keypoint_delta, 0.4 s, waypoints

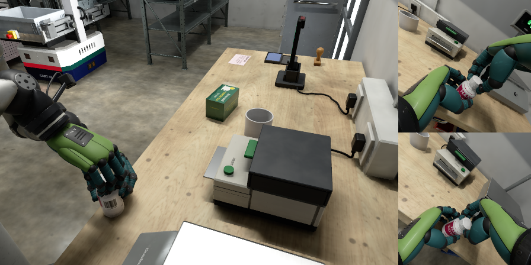R -193 401 389, 1 100 1, 98 -1 -22, 17, tips 0 32 121, 25 61 124, 6 68 126, -12 60 122, -28 63 109. L -193 441 389, 19 38 -91, -98 0 -20, 37, tips 14 -20 124, 22 -71 126, 4 -73 125, -12 -72 121, -28 -68 110. Camera 502, -1 59 81, 100 1 0

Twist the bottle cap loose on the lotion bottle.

R500498500511500480485500518t518536483i495482492m500483494r500500500l500501500 L501502503515499504486498498t498455481i498526491m501514496r500507499l500500500
